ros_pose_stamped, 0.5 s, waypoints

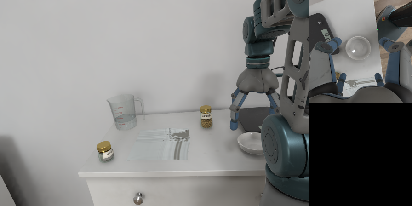R 281 -338 123, 0 1 -100, 25 97 1, 143, tips 0 -81 158, 81 0 158, 0 81 158, -81 0 158. Camera 5 216 418, 77 -53 -35, -60 -79 -13
pose: {position: {x: 0.2808, y: -0.3376, z: 0.1228}, orientation: {x: 0.125, y: 0.992, z: 0.006, w: 0.001}}
gripper: {position: 0.1434}
thumb: {thumb_x: 0.0000, thumb_y: -0.0811, thumb_z: 0.1579}
index: {index_x: 0.0814, index_y: 0.0000, index_z: 0.1579}
middle: {middle_x: 0.0000, middle_y: 0.0813, middle_z: 0.1576}
ring: {ring_x: -0.0813, ring_y: 0.0000, ring_z: 0.1576}

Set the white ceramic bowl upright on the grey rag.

pose: {position: {x: 0.2698, y: -0.3536, z: 0.0786}, orientation: {x: 0.129, y: 0.992, z: 0.001, w: 0.000}}
gripper: {position: 0.1437}
thumb: {thumb_x: 0.0000, thumb_y: -0.0813, thumb_z: 0.1578}
index: {index_x: 0.0817, index_y: 0.0000, index_z: 0.1578}
middle: {middle_x: 0.0000, middle_y: 0.0818, middle_z: 0.1578}
ring: {ring_x: -0.0818, ring_y: 0.0000, ring_z: 0.1578}
